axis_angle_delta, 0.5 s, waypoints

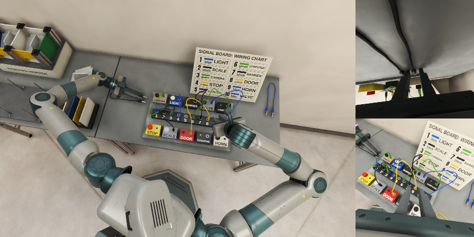R 529 -52 270, 41 41 -82, 70 -71 0, 24. L 537 446 17, 29 -77 -57, 94 35 0, 28. Base. Camera 150 -53 1157, 30 17 -94, 49 -87 0

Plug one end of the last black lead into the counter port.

right position: 0.0 0.1 -0.1; rotation: 0.49 0.81 -0.34 0.8; gripper: 2.5
left position: 0.0 0.0 -0.2; rotation: 0.53 0.04 -0.84 0.9; gripper: 0.0
base: 0.0 0.0 0.0
